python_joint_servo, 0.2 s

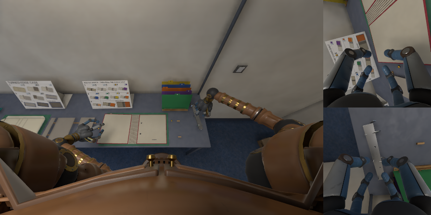R joints 70 61 -114 98 57 -73 0, 568 -361 105, -1 1 -100, 77 64 0, 55, tips 0 -42 179, 33 0 179, 0 33 179, -33 0 179. L joints 36 -11 28 112 51 -96 -33, 405 506 166, 65 -30 -70, -74 -44 -50, 59, tips 0 42 179, 37 0 179, 0 -37 179, -37 0 179. Torso joints 641. Base. Head 0 60. Camera 100 -1 1010, 49 0 -87, 0 -100 0
right.servo_j([1.219, 1.064, -1.995, 1.716, 0.994, -1.277, -0.002])
right.gripper.move(0.055)
right.move_thumb(0.000, -0.042, 0.179)
right.move_index(0.033, 0.000, 0.179)
right.move_middle(0.000, 0.033, 0.179)
right.move_ring(-0.033, 0.000, 0.179)
left.servo_j([0.622, -0.195, 0.483, 1.962, 0.895, -1.678, -0.583])
left.gripper.move(0.059)
left.move_thumb(0.000, 0.042, 0.179)
left.move_index(0.037, 0.000, 0.179)
left.move_middle(0.000, -0.037, 0.179)
left.move_ring(-0.037, 0.000, 0.179)
torso.move(0.641)
base.move(0.000, 0.000, 0.000)
head.move(-0.001, 1.051)

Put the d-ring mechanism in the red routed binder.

right.servo_j([1.203, 1.095, -2.031, 1.682, 1.012, -1.219, -0.159])
right.gripper.move(0.041)
right.move_thumb(0.000, -0.031, 0.179)
right.move_index(0.028, 0.000, 0.179)
right.move_middle(0.000, 0.028, 0.179)
right.move_ring(-0.028, 0.000, 0.179)
left.servo_j([0.621, -0.195, 0.482, 1.963, 0.892, -1.677, -0.583])
left.gripper.move(0.040)
left.move_thumb(0.000, 0.031, 0.174)
left.move_index(0.018, 0.000, 0.171)
left.move_middle(0.000, -0.018, 0.171)
left.move_ring(-0.018, 0.000, 0.171)
